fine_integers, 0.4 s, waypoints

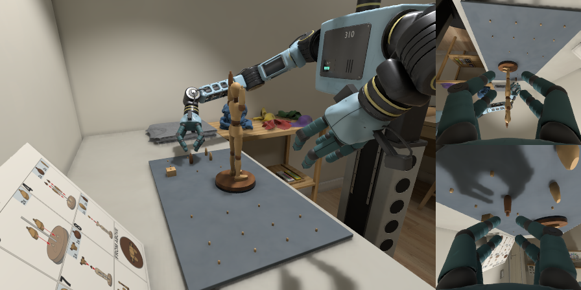R 577 -159 863, 12 69 -71, -98 18 1, 23, tips 18 -20 131, 19 20 131, -19 19 131, -19 -20 131. L 382 320 1005, 17 -65 -74, 97 24 0, 41, tips 18 28 131, 19 -29 131, -19 -28 131, -19 28 131. Base. Camera 634 685 1165, -18 -93 -34, -98 19 -2
57745,-15874,86276,-15763,19036,6520,2320,1833,-1975,13064,1857,1966,13091,-1857,1932,13079,-1857,-1956,13074,38244,32002,100475,15377,19637,-5892,4086,1840,2849,13123,1857,-2856,13101,-1857,-2824,13099,-1857,2792,13107,0,0,0

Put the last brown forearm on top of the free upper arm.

57989,-15051,82325,-15767,19077,6327,2366,1831,-1978,13061,1857,1971,13086,-1857,1902,13061,-1857,-1908,13088,38229,32016,100473,15379,19632,-5898,4053,1840,2930,13121,1857,-2872,13097,-1857,-2772,13089,-1857,2766,13080,-6,3,0
